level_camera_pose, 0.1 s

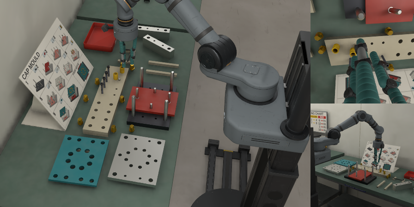R -80 1145 1436, 1 100 -2, 52 -2 -86, 30. Base. Camera 1304, 3 70 72, 100 -4 0
R480786609501600498552498414030 B500500500

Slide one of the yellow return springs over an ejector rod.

R471790615500600500541500409030
